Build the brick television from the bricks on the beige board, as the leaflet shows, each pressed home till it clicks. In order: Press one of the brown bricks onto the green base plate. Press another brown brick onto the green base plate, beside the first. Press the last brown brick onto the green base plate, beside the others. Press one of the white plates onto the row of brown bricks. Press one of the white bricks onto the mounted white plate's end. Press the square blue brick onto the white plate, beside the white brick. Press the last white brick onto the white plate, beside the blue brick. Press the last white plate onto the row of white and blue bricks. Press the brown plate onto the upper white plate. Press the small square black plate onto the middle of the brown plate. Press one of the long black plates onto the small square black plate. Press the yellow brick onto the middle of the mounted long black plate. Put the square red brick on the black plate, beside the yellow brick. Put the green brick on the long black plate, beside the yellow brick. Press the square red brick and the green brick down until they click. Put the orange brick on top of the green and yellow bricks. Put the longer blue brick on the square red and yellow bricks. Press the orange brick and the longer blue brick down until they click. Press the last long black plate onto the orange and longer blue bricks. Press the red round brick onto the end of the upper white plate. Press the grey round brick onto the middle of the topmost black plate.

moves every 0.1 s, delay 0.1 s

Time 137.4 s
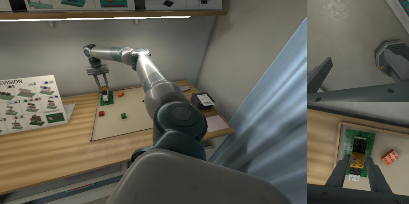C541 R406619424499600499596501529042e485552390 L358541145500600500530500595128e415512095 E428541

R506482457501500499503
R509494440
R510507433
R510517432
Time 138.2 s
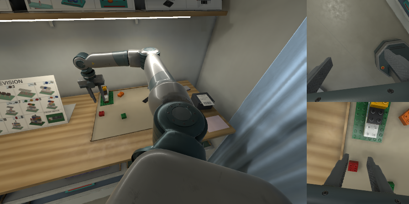C541 R411625385500600501596500529048e496554393 L357541145500600500530500595128e415513095 E428541

R505530470
R503519485499500500497
R502509494
R501502498
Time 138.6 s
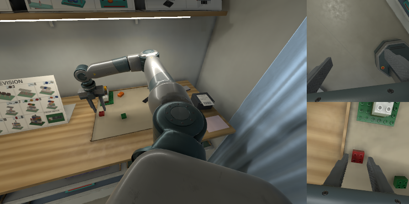C541 R412633378500600500596500529046e495556392 L357541145500600500530500595128e415513095 E428541

hold
hold
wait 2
R501511500
R501521500500501500500
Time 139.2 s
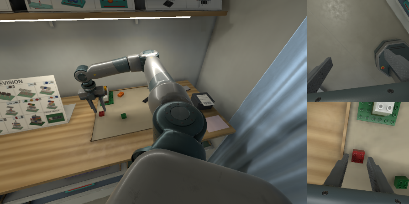C541 R412634378500600500596500529046e495556392 L357541145500600500530500595128e415513095 E428541

R501523500
R501516500
hold
R501503499500500500460
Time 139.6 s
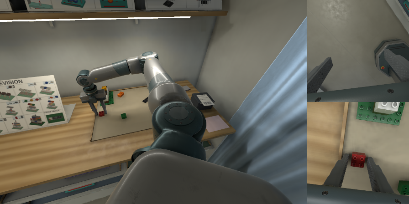C541 R412641378500600500596500528046e495559392 L357541145500600500530500595128e415513095 E428541

R501501499500500500460
R501502500500500500460
hold
hold
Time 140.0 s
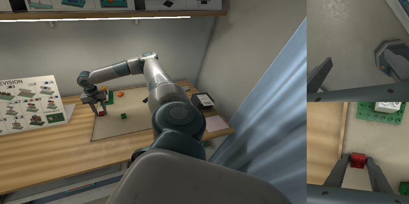C541 R412642378501600500596500528046e494559392 L357541145500600500530500595128e415513095 E428541

hold
R501499499500500500469
hold
hold
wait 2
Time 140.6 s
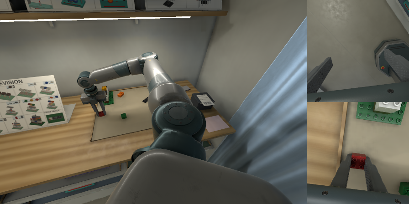C541 R412642378501600500596499528031e494559392 L357541145500600500530500595128e415513095 E428541

R500498500500500501515
R500497500500500501505
hold
R501497500
